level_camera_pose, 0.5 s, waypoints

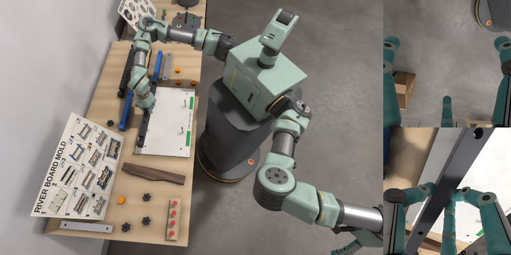R -239 896 538, -2 100 3, 99 2 -12, 14, tips 0 -27 146, 8 7 141, -2 7 145. L 458 689 -17, 0 100 0, -54 0 84, 142, tips 0 82 147, 71 -41 147, -71 -41 147. Base. Camera 1002, -1 90 43, 100 1 0
R440724384498600503599502488014t500500500i500500500m500500500 L615672246500600500446500584142t500500500i500500500m500500500 B500500500

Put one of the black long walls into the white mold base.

R441724384501600503599499489019t502535479i478484480m514468479 L614672246500600500446500584142
